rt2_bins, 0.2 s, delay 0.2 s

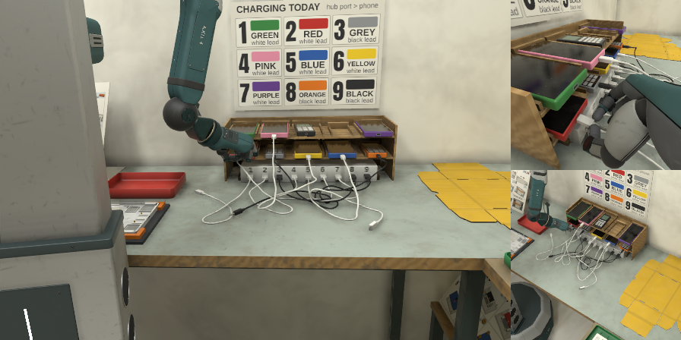R 311 -377 887, 63 -13 -77, -20 -98 0, 1, tips 15 34 107, 18 56 108, 7 45 63. Base. Camera -742 -261 1178, 95 -14 -29, -15 -99 -3

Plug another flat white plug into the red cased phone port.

0 128 128 128 128 128 128 221 129 127 128 127 132 128 128 128 133 128 128 128
